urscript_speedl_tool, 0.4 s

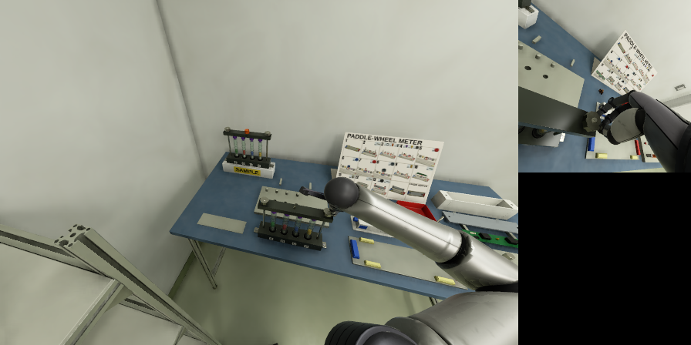R 234 455 347, 0 100 1, 66 -1 75, 0, tips 5 35 101, 20 51 105, 3 42 102, -8 36 47. Base. Head -24 40. Camera 1511, 0 64 77, 100 1 0

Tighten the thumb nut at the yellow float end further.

speedl(in_tool([-0.005, 0.005, -0.001, 0.00, 0.00, 0.02]), a=5)
rq_move(255)
set_thumb([-0.001, 0.002, -0.002])
set_index([0.000, -0.003, -0.002])
set_middle([0.001, -0.002, -0.003])
set_ring([0.000, 0.000, 0.000])
set_base([0.000, 0.000, 0.000])
set_head([0.00, 0.00])
